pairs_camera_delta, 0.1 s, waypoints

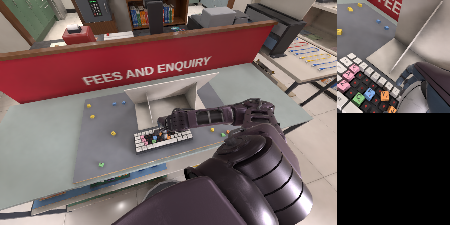R -37 92 599, -16 72 67, -37 -68 64, 33, tips 13 8 94, 13 70 94, 6 37 63, -9 34 56, -18 33 50. Base. Head -34 54. Camera 625, 0 -58 -81

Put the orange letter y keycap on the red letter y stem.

position x=-1 y=-1 z=+0 rotation rx=+2.1 ry=-1.9 rz=-6.5 grip=-9 thumb thumb_x=+1 thumb_y=+8 thumb_z=-3 index index_x=+1 index_y=-6 index_z=-2 middle middle_x=+0 middle_y=+0 middle_z=+0 ring ring_x=+0 ring_y=+0 ring_z=+0 little little_x=+0 little_y=+0 little_z=+0 | base forward=+0 left=+1 turn_left=+0.0 | head pan=+0.4 tilt=+0.1
